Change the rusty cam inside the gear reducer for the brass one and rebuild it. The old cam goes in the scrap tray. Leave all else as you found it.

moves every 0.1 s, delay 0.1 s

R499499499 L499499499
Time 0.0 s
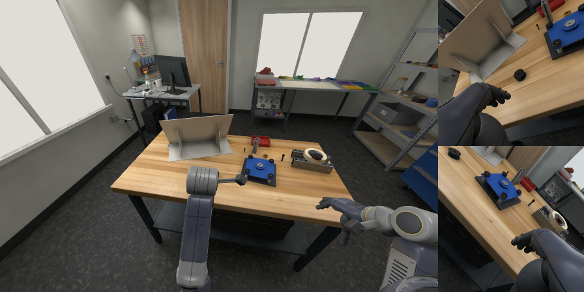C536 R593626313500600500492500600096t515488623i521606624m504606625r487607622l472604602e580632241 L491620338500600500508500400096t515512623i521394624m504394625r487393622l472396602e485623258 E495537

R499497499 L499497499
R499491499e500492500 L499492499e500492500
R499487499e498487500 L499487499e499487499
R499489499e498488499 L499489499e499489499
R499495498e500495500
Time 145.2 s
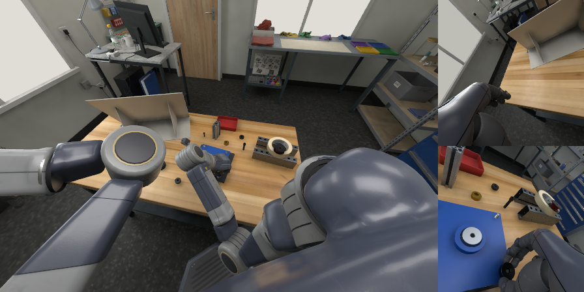C549 R499642337500600500579500561021t515528624i524563625m507564625r490540564l479539557e514629263 L386579292500600500550500414096t515512623i521394624m504394625r487393622l472396602e463554289 E470550

R501499500500454500500i499493498r500500497l500500498
R500499500500445500500r500500497l500500498
R500500500500442500500t500515496i499492497m499493497r500500497l500500498
R500500499500442500500t501517495l500501498
R500499499500446500500t501518495i498492497m499492497r500501497l500501498
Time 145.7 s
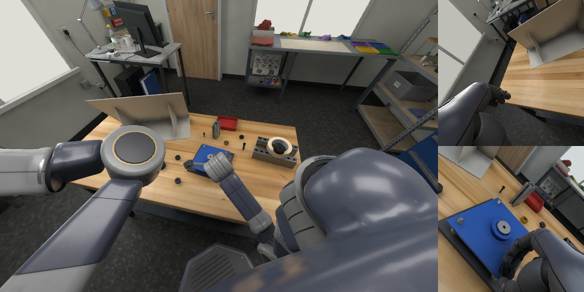C549 R498642337501600500497500600021t516527624i524562625m506563625r490540559l479540554e543633265 L386578292500600500550500414096t515512623i521394624m504394625r487393622l472396602e463554289 E470550

R500499499499451501500l500501498e518496498
R500499499500457501500
R500499499500464501500t500517495r499501499l500501499
R500500499500469500500
R500500499500470500500e424501500
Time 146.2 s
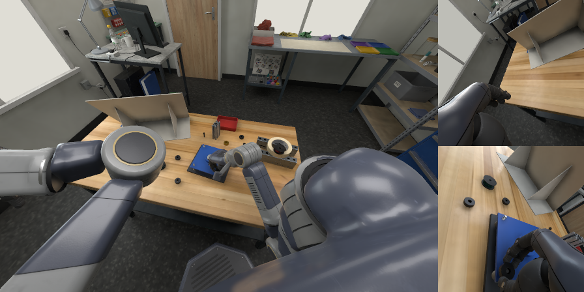C549 R498642337501600500425501566020t516528624i523563625m505563625r490541557l478541551e549633264 L386579292500600500550500414096t515512623i521394624m504394625r487393622l472396602e463554289 E470550

R500500499500473500500m500493498r500502499
R500499500500477500500
R500499499500479500500
R500499499500480500500
R500499500500480500500
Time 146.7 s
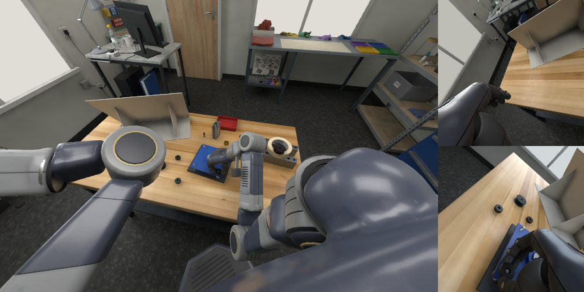C549 R499642337500600500403500526020t516528624i523563625m505563625r490543556l478542551e521631268 L386579292500600500550500414096t515512623i521394624m504394625r487393622l472396602e463554289 E470550

R500499500500480500500e494497522
R500498501500483500500t498518495i499491498e515503520
R500499500500487500500e528505517
R499499499500488500500e530504514
R499499500500489500500e527502514
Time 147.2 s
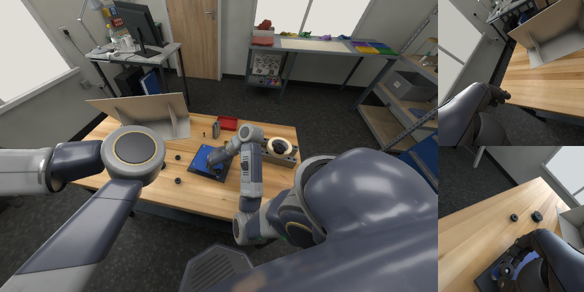C549 R499642337500600501400500494020t517528624i524563626m506562625r490543556l478542551e524631278 L386578292500600500550500414096t515512623i521394624m504394625r487393622l472396602e463554289 E470550

R499500500500489500500e525500514
R499500499500489500500e523499514
R499500499500489500500t497518495e521498515
R499500499499489500500e519497515
R499500499500489499500e518496515
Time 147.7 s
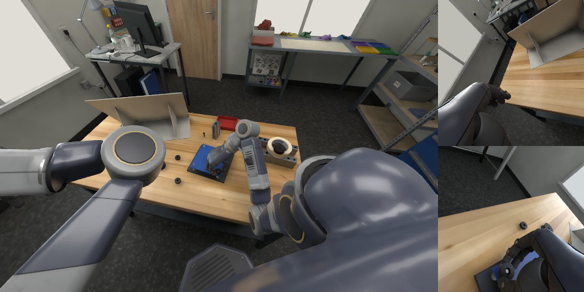C549 R498642336500600500404500472020t515527625i524563626m506562625r490543556l478542551e537632285 L386578292500600500550500414096t515512623i521394624m504394625r487393622l472396602e463554289 E470550

R499500500500489499500e516495514
R499499500500485500500e519493519
R499500500500477500500e527487529
R499500499500470500500e530481536
R500500499499469500500e526477538
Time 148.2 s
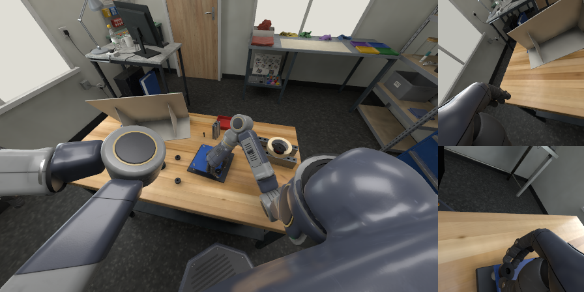C549 R498642336500600501418500442020t515527625i524563626m506563625r490543556l478542551e548628295 L386578292500600500550500414096t515512623i521394624m504394625r487393622l472396602e463554289 E470550

R500500499499479499500
Re506492511
R499500499500499500500
hold
Rt499515496i499493498m500493497
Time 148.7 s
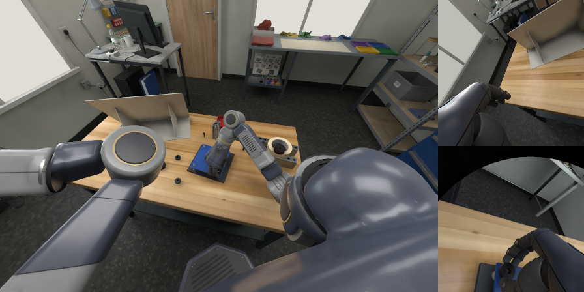C549 R499642336500600500435500424020t514528625i524563626m505563626r490543556l478542551e556621305 L386578292500600500550500414096t515512623i521394624m504394625r487393622l472396602e463554289 E470550

Rt500506499i500497499m500497499
R499500499500502500500t500499500i500501500m500501500e504499501
R499500499501510500500t500498500i500502500m500502500e510499497
R500500499501520500500t500498500i500503500m500503500e515501490
R500500499500533500500t500497500i500504500m500504500e518506478
R500500499500545500500t500496500i500506500m500506500r500498504l500499503
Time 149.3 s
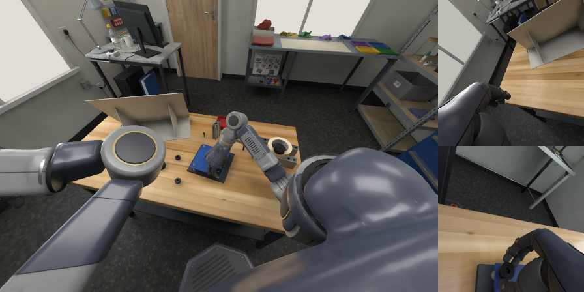C549 R499642336500600500424501435025t514525625i524565626m506565625r490543556l478542551e560621303 L386579292500600500550500414096t515512623i521394624m504394625r487393622l472396602e463554289 E470550

R499499498500551500500t500498500m500504500r500499503
R499499499501552500500m501502500r500498507l501498506e478522445
R499499500501552500500r500499504l500499503
R499499500500553500500r500500504l500500503
R500499499500553500500i500499500r500500502l500500502
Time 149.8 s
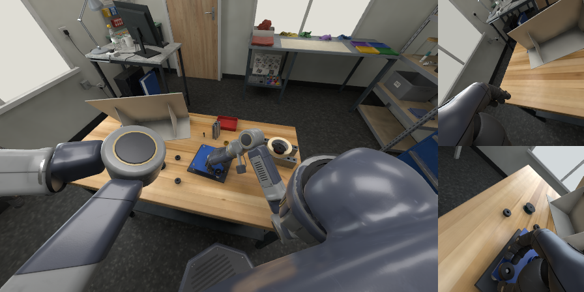C549 R498642337500600500403500522034t514522625i524571626m506571626r490541562l478540556e553632276 L386578292500600500550500414096t515512623i521394624m504394625r487393622l472396602e463554289 E470550

R501499499501552499500r500500502
R501500498500552499500r500500502e461493456
R501500498500552499500r500500502l501500501
R500500499500552498500r500499501e484495484
R500501499500552498500
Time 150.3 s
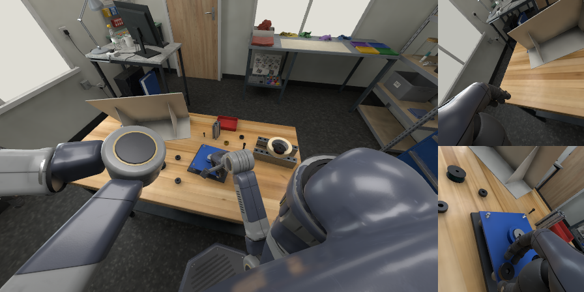C549 R499642337499600499467501594033t514522625i524570626m507571626r490541565l478540558e530631251 L386579292500600500550500414096t515512623i521394624m504394625r487393622l472396602e463554289 E470550

R501502499501552499500l500499501e461490494
R501501498501552499500
R499499498500552499500e436474498
R499499499500551499500
R500500499501534499500
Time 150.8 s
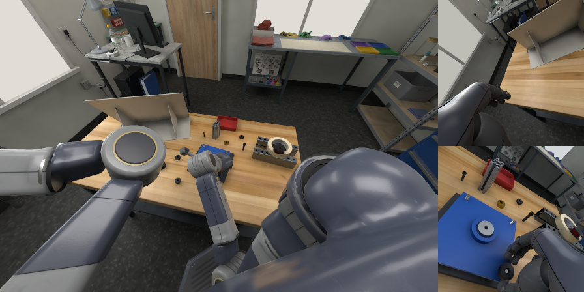C549 R499642337499600500561501579033t514522625i524570626m507571626r490540566l479539560e507623248 L386578292500600500550500414096t515512623i521394624m504394625r487393622l472396602e463554289 E470550

R500500499501513499500t501500500
hold
hold
R501500499
hold
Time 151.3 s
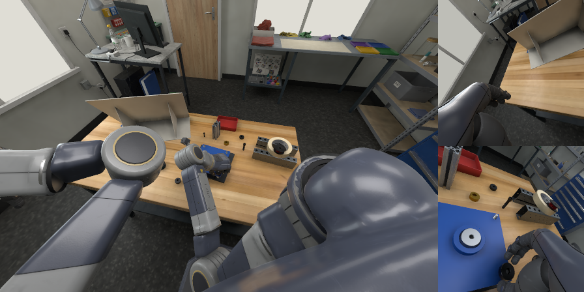C549 R499642337501600501582499557033t515522625i524570626m507571626r490540566l479539560e497618249 L386579292500600500550500414096t515512623i521394624m504394625r487393622l472396602e463554289 E470550

hold
R501501499
hold
hold
Rt500504500i500496500m500497500
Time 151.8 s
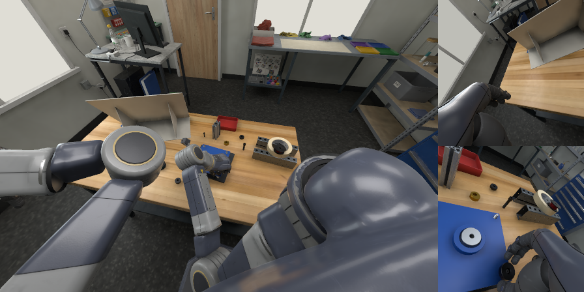C549 R499642337501600501582499557033t515522625i524570626m507571626r490540566l479539560e498618249 L386579292500600500550500414096t515512623i521394624m504394625r487393622l472396602e463554289 E470550

Rt500507500i500494500m500494500
Ri500494500
Rt500501500i500494500m500494500
Ri500494500m500494500
Rt500505499i499497499m500498499
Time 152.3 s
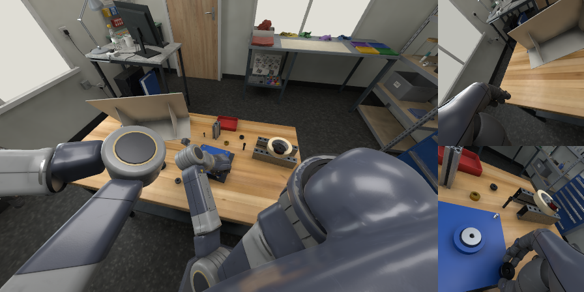C549 R499642337501600501582499557023t515526625i524564626m507564626r490540566l479539560e498618249 L386579292500600500550500414096t515512623i521394624m504394625r487393622l472396602e463554289 E470550

Rt501513497i499496498m500497498r500500499l500501498
Rt501520494i498494497m499495496r500500497l501500497
R501499499500499500500t502521494i499492498m499493497l501501497
R501499500499484500500i498491497m499492497r500500497l501501497e506502491
R502500500499464500500r500500497
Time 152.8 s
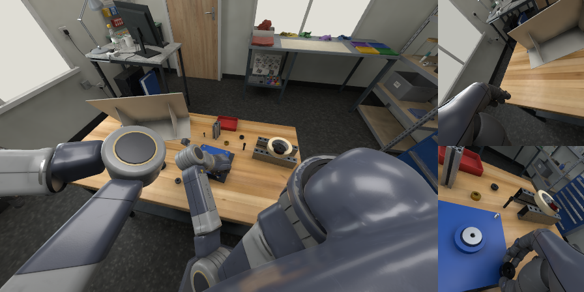C549 R499643337500600500580500560020t515528624i524563626m506564625r490540563l479540557e498618249 L386579292500600500550500414096t515512623i521394624m504394625r487393622l472396602e463554289 E470550

R502500499500451500500r500500497l500500498
R502500499500445500500t500519494r500500497l500500498
R501500500499443500500
R501500500499443500500i499490497r500501497l500501498e544516513
R500499500500444501500
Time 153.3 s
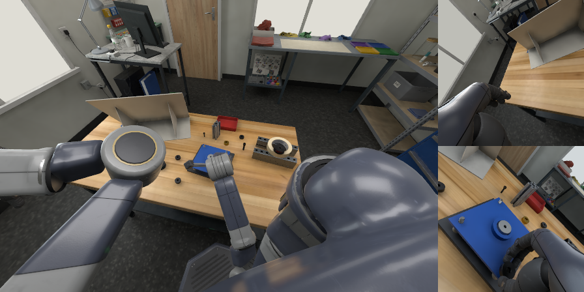C549 R499643337501600499496501600020t517528624i524563625m505563625r490540559l479540553e521628247 L386578292500600500550500414096t515512623i521394624m504394625r487393622l472396602e463554290 E470550

R500499500500445501500
R500500500500444501500t499518494m501493497r500501499l500501498
R500500500500443501500
R501500499499443500500e563496564
R501500499499443500500t499520494i498493498m500494498r499501499
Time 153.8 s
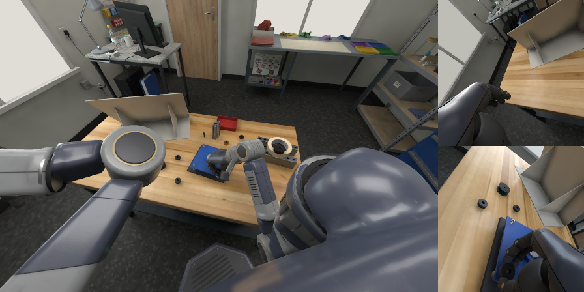C549 R498642337501600501411501545020t516527625i524562625m506563625r490542557l478542551e542633265 L386578292500600500550500414096t515512623i521394624m504394625r487393622l472396602e463554289 E470550

R501500499499443500500
R501500499499443501500
R501500499499442501500e522466564
R500499499499443500500e522453569
R500500499499461500500e515459551
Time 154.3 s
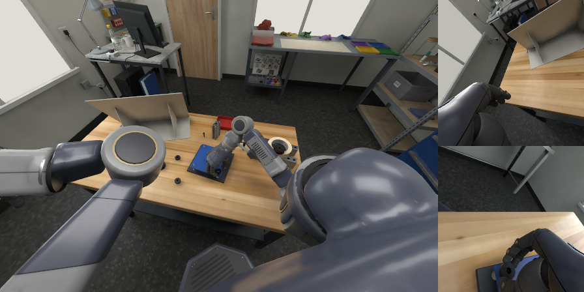C549 R498642336500600501419501442020t516528624i524562625m506563625r490542556l478542550e565621300 L386579292500600500550500414096t515512623i521394624m504394625r487393622l472396602e463554289 E470550

R500500499499484500500
R500499499
hold
R500500499t498517495r500501500
Rt499508498i499496499m500497499
R500500499500503499500t500499500i500501500m500501500r500499500
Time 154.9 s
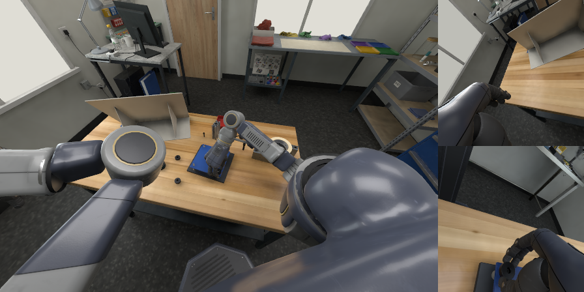C549 R498642336500600500436500423020t516528624i524563626m506564625r490542556l478542550e569611313 L386578292500600500550500414096t515512623i521394624m504394625r487393622l472396602e463554289 E470550

R500500499500510499500t500498500i500502500m500502500r500499500
R500500499500519500500t500497500i500503500m500503500
R500500499500532500500t500497500i500503500m500504500
R501500499500545499500t500496500i500506500m500505500r500499502l500499501e506523459
R501500498500551500500t499498500i500504500r500499506l501498505
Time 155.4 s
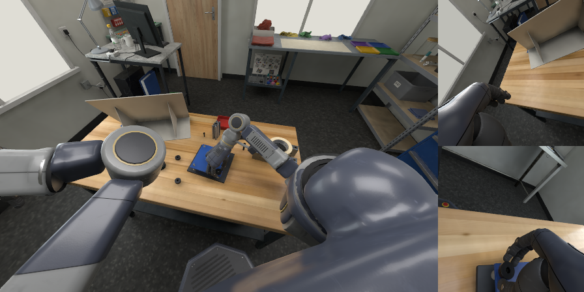C549 R498642336500600500416500445028t516524625i524566626m506567625r490542556l478542550e571616305 L386579292500600500550500414096t515512623i521394624m504394625r487393622l472396602e463554289 E470550

R500500498500552500500r500499506l500498504
R499500499500552500500r500500503l500500504
R499500499500552500500t500501500r500500502l500499504
R499499499501545499500r500500502l501499504e451518450
R499498500501534499500e478505472
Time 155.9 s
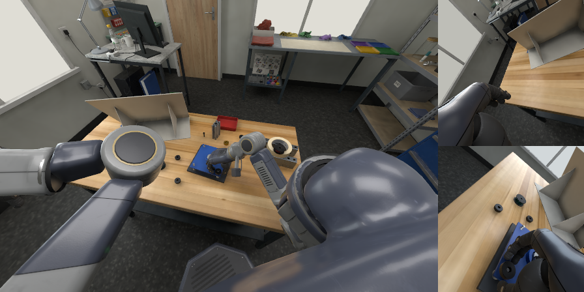C549 R499643337500600499408500539033t515522625i524570626m507571625r490541562l478540556e559631274 L386578292500600500550500414096t515512623i521394624m504394625r487393622l472396602e463554289 E470550

R500499500500528499500r500500502e513497493
R502500499500527500500r500500502l500500501e525494503
R501501498500533500500e515497505
R501501498500542500500e501500509
R500499498500542500500e488503510
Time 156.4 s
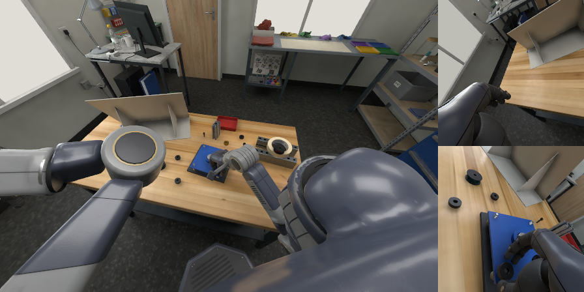C549 R499642337500600500448500585033t515523625i524570626m507571625r490540565l478539559e559631268 L386578292500600500550500414096t515512623i521394624m504394625r487393622l472396602e462554289 E470550

R499499499501536500500e472506501
R500500500500532500500
R501500499500531500500
R501501497500533499500
R501502497499534499500
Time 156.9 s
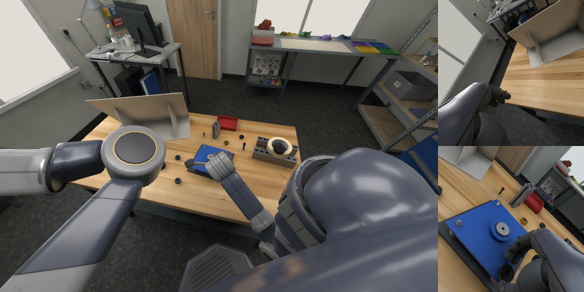C549 R499642337499600501514500599033t515522625i524570626m507571625r490540566l478539560e541633263 L386578292500600500550500414096t515512623i521394624m504394625r487393622l472396602e463554289 E470550

R501501498499536499500
R501500499500541499500
R501499499501543499500e437471495
R500499499501529499500
R500500499500511500500
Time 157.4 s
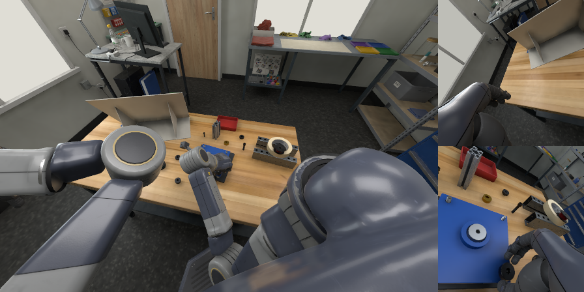C549 R499642337500600500576500564033t515523625i524570626m507571625r490540566l478539560e504623252 L386578292500600500550500414096t515512623i521394624m504394625r487393622l472396602e463554289 E470550

hold
hold
Rt500504500i500495500m500496500
Rt500506500i500494500m500495500
Ri500494500m500495500
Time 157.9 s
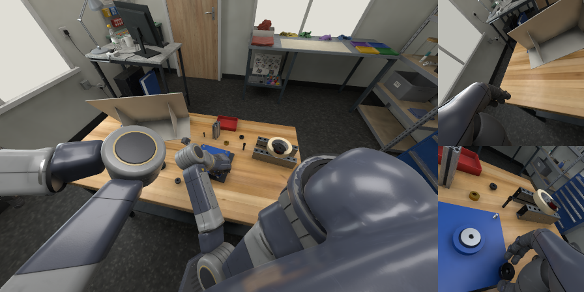C549 R499642337500600500582500557031t515524625i524569626m506570625r490540566l478539560e501621253 L386578292500600500550500414096t515512623i521394624m504394625r487393622l472396602e463554289 E470550

Rt500500499i500493500m500495500
Rt500499500i500494500m500495500
Rt500504499i499498499m500499499
Rt501512498i499496498m500497498r500500499l501500499
Rt502519495i499494497m499495497r500500497l501500497
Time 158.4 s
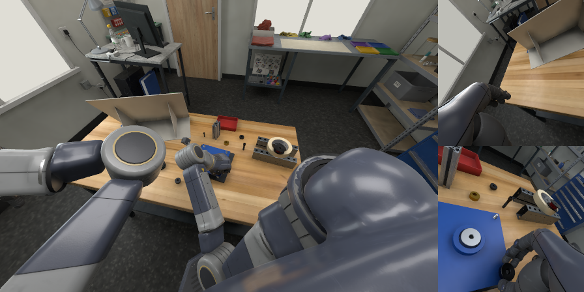C549 R499642337500600500582500557023t515525625i524562626m507564626r490540566l478539560e501621252 L386579292500600500550500414096t515512623i521394624m504394625r487393622l472396602e463554289 E470550

R501499499500498500500t502520494i499492497m499493497e498498497
R501499500500481500500i498491497r500500497l501500497e503497484
R501500500500462500500t502518495r500500497l501501497e519504477
R502500499500450500500
R502500499500445500500r500500497l500500498
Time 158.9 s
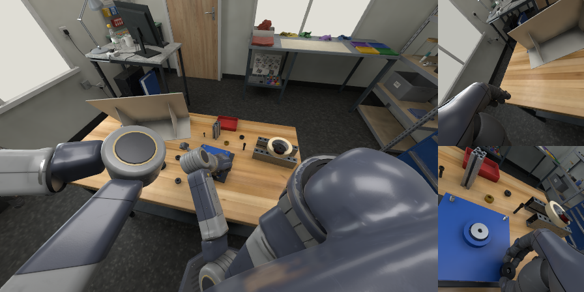C549 R499642337500600499562500578020t515528624i524563625m506564625r490540561l479539556e505621247 L386579292500600500550500414096t515512623i521394624m504394625r487393622l472396602e463554289 E470550

R501500500500444500500t500517495l500500498
R501500500500443500500r500501497l500500498e543515513
R500500500500444500500
R500500500500445500500
R500500500499444500500t499518495r499501499l500501499
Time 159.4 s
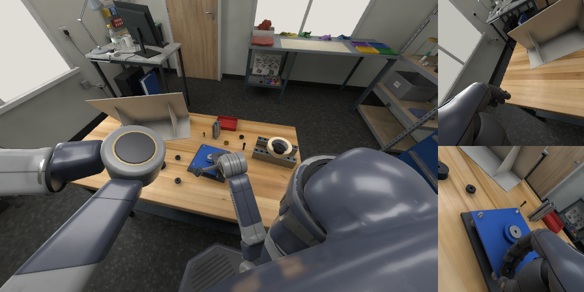C549 R498642337501600500463500593020t516528624i524563625m506563624r490541557l479540552e529631251 L386578292500600500550500414096t515512623i521394624m504394625r487393622l472396602e463554290 E470550

R500500500499443501500
R501500499499443501500e559494561
R501500499499443500500t498519495i499492498m501496499r500501499l500501499
R501501499499443500500
R501501499499443500500
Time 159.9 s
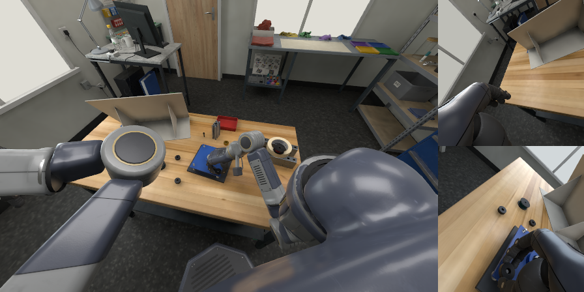C549 R498642337501600501401501512020t516527625i524562625m506563624r490542556l478541551e556631280 L386578292500600500550500414096t515512623i521394624m504394625r487393622l472396602e462554289 E470550

R501500499499443500500e521466564
R501500499498445500500e521453567
R501500499498463500500e515461548
R501500499499486500500
hold
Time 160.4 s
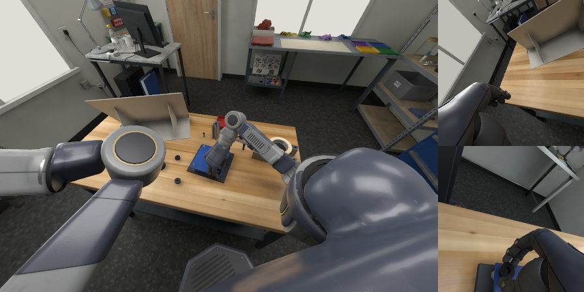C549 R498642336500600500433500425020t516528625i524563626m507564625r490542556l478541551e568612312 L386578292500600500550500414096t515512623i521394624m504394625r487393622l472396602e462554289 E470550

hold
R500501499t498515495i499492497
R500501499499504499500t499506498i499497499m500498499
R500501499500513499500t500499500i500501500m500501500
R500501499500523499500t500498500i500502500m500502500
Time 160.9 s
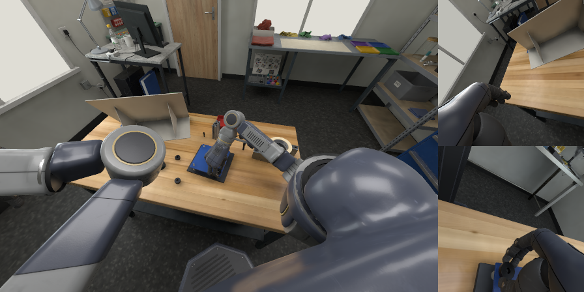C549 R498642336500600500434500425021t516527625i525563626m507564625r490542556l478541551e569611312 L386578292500600500550500414096t515512623i521394624m504394625r487393622l472396602e462553289 E470550

R501501499500536499500t500498500i500503500m500503500
R501501498500547499500t500497500i500504500m500504500e504524454
R501500498500552500500t500496500i499507500m500505500r500500503l500500502
R501500499500553500500t500498500i499505500r500499504l500499503
R500500499500552500500r500498507l501498506
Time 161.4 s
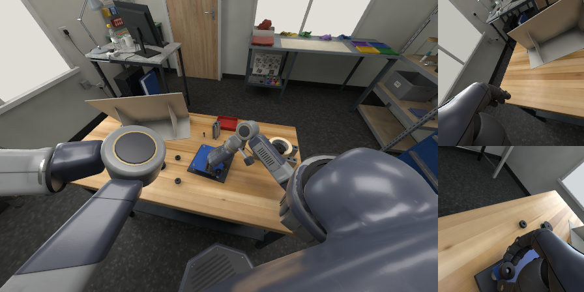C549 R498642336500600500401500487031t515523625i524569626m507569625r490542557l478541551e570623291 L386578292500600500550500414096t515512623i521394624m504394625r487393622l472396602e463554289 E470550

R499499499500549499500t500501500
R499499499500540499500i500499500r500500504l500500503e452515455
R500499500501530499500r500500502l500500502e483504476
R501499499501524499500r500500502l500500502e519496497
R502501498500523500500e528494504
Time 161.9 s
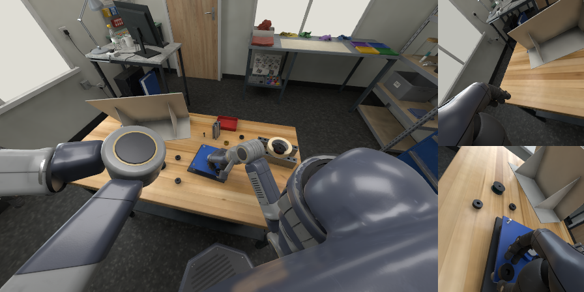C549 R499642337500600500423500564033t515523625i524571626m507571625r490541564l478540558e552633267 L386579292500600500550500414096t515512623i521394624m504394625r487393622l472396602e463554289 E470550

R501501498500529500500r500500501e515497503
R500500498500538500500e502499507
R499499498500541500500e492502510
R499500499500534500500e483504507
R500500500500527500500
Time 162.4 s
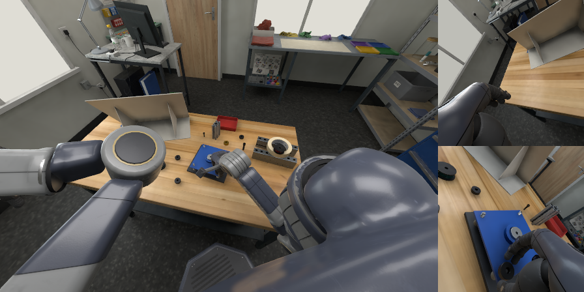C549 R499642337500600500473500596033t516523625i524570626m507571625r490541566l478540559e558631270 L386578292500600500550500414096t515512623i521394624m504394625r487393622l472396602e463554289 E470550

R501499500500524500500
R501500499500523500500e448504471
R501501497500526499500
R501502497500531499500
R501500499501534499500
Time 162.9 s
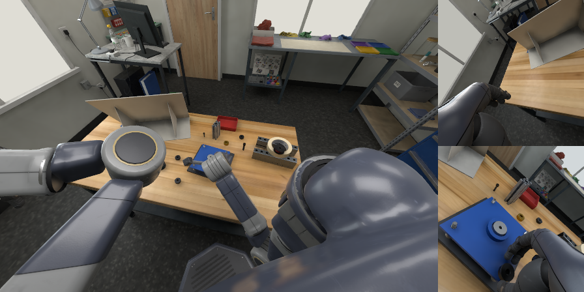C549 R499642337500600499522501598033t515523625i524570626m507571625r490541566l478540559e533633258 L386579292500600500550500414096t515512623i521394624m504394625r487393622l472396602e463554289 E470550

R501499500501539499500e441481490
R501499500500546500500
R501498500501536500500
R500498500501516499500
hold
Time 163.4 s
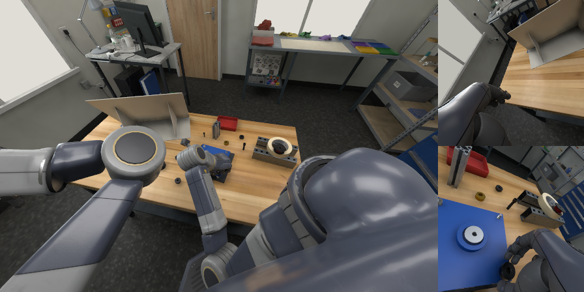C549 R499642337500600500581500559033t515523625i524570626m507571625r490541566l478540559e502622252 L386579292500600500550500414096t515512623i521394624m504394625r487393622l472396602e463554289 E470550

hold
Rt500502500i500498500
Rt500506500i500494500m499495500
Ri500494500
Rt499503500i500494500m500495500
